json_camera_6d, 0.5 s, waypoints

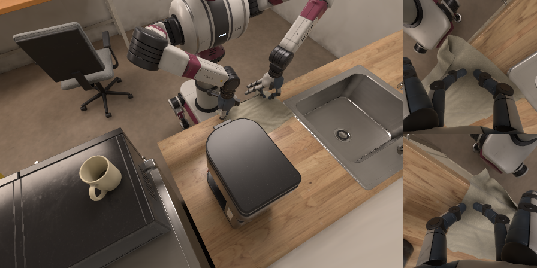R 116 -92 971, 6 50 86, 41 -80 43, 11, tips 0 -16 145, 23 98 133, 0 13 146, -23 99 133. L 329 -189 1016, 4 51 86, 94 28 -21, 11, tips 0 16 145, 23 -103 129, 0 -14 146, -23 -102 129. Camera 1723, -5 -51 -86
{"right": {"position": [0.116, -0.092, 0.971], "rotation": [-0.909, -0.330, 0.255, 0.413, -0.801, 0.434], "gripper": 0.011, "thumb": [0.000, -0.016, 0.145], "index": [0.023, 0.098, 0.133], "middle": [0.000, 0.013, 0.146], "ring": [-0.023, 0.099, 0.133]}, "left": {"position": [0.329, -0.189, 1.016], "rotation": [0.352, -0.812, 0.465, 0.935, 0.285, -0.211], "gripper": 0.011, "thumb": [0.000, 0.016, 0.145], "index": [0.023, -0.103, 0.129], "middle": [0.000, -0.014, 0.146], "ring": [-0.023, -0.102, 0.129]}}

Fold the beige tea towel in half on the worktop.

{"right": {"position": [0.116, -0.093, 0.972], "rotation": [-0.909, -0.331, 0.253, 0.412, -0.802, 0.432], "gripper": 0.012, "thumb": [0.000, -0.016, 0.145], "index": [0.023, 0.102, 0.129], "middle": [0.000, 0.014, 0.147], "ring": [-0.023, 0.102, 0.129]}, "left": {"position": [0.329, -0.190, 1.017], "rotation": [0.353, -0.812, 0.465, 0.935, 0.287, -0.209], "gripper": 0.012, "thumb": [0.000, 0.016, 0.144], "index": [0.023, -0.102, 0.130], "middle": [0.000, -0.014, 0.146], "ring": [-0.023, -0.102, 0.129]}}
